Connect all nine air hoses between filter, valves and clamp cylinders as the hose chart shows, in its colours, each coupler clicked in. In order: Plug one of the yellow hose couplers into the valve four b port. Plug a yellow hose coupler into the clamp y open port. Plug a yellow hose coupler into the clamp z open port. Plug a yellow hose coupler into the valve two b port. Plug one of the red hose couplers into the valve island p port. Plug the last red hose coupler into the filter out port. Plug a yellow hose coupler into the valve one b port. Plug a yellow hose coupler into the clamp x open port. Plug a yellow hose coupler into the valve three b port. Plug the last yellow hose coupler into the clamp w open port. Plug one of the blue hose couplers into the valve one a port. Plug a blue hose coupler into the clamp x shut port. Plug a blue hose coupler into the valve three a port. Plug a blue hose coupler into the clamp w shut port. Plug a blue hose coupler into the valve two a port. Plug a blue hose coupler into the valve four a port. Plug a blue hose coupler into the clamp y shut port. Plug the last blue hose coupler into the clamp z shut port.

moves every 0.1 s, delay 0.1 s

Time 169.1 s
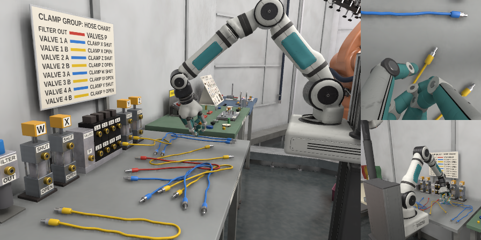C512 R519575544535590525534513407026t500480647i480507593m512516646r487518647l512504624e577458512

R508500499495485492500
R508501499495485492500
R508503500495485492500
R508504500494485492500
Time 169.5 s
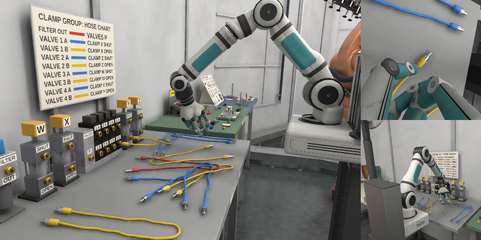C512 R522576544540588527556500417026t500480647i480507593m512516646r487518647l512504624e576458512

R508505500494485492500
R508506500495486493500
R507509500496489495500
R506511501497492496500
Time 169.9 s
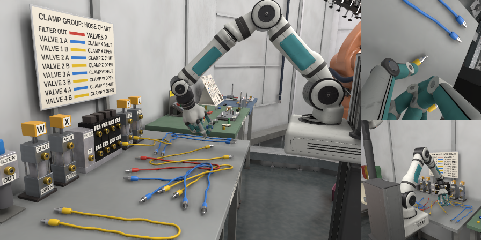C512 R525579543543586528570488429026t500480647i480507593m512516646r487518647l512504624e575459512

R506513502498496497500
R505514502499498499500
R504513503
R504511502
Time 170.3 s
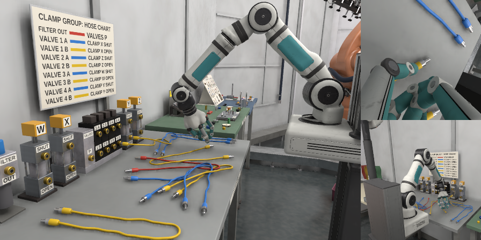C512 R527586544545585529573484434026t500480647i480507593m512516646r487518647l512504624e572462513

R504508501
R503504501
hold
hold
